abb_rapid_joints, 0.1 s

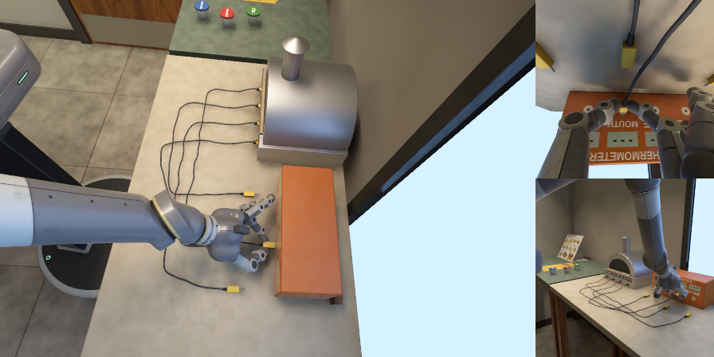R joints 49 62 37 107 11 -16 -139, 720 -112 49, 65 14 -74, -16 99 4, 7, tips 0 -18 176, 30 107 170, 0 12 177, -30 112 167. Torso joints 905. Camera 699 -285 738, 1 46 -89, 99 15 9
MoveAbsJ [48.5,62.2,37.4,107.4,11.0,-16.5,-139.2], vmax, fine, tool0;
g_MoveTo 7.4;
Set_thumb [0.0,-18.4,175.5];
Set_index [30.3,106.6,170.5];
Set_middle [0.0,12.3,177.4];
Set_ring [-30.3,112.3,167.3];
Set_torso [905.3];

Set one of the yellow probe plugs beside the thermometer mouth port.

MoveAbsJ [48.6,62.1,37.4,107.4,11.0,-16.5,-139.2], vmax, fine, tool0;
g_MoveTo 0.0;
Set_thumb [0.0,-16.3,174.6];
Set_index [30.3,108.7,169.1];
Set_middle [0.0,8.9,176.2];
Set_ring [-30.3,116.3,164.0];
